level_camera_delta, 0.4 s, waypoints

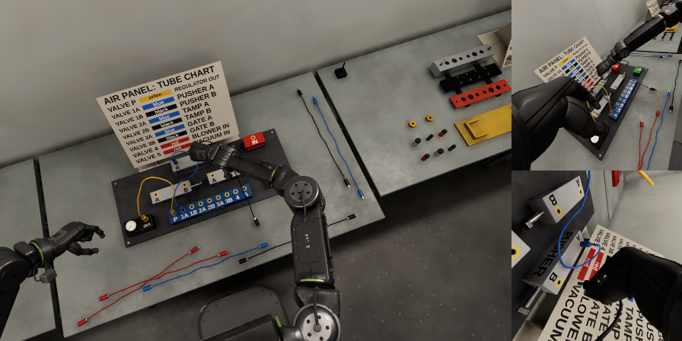R -205 1081 479, -9 75 66, -99 0 -14, 3, tips 12 28 105, 13 49 106, 6 38 53, -8 36 47, -19 35 43. L -406 841 117, 41 91 -11, -26 0 -97, 14, tips 12 -21 105, 13 -58 105, 5 -37 62, -8 -34 55, -18 -33 50. Base. Camera 1220, -1 94 35, 100 1 0

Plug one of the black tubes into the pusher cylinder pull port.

R497535514505497501497t501518493i503483493m500500499r500500500l500500500 L500500500t500500500i500500500r500500500l500500500 B500500500
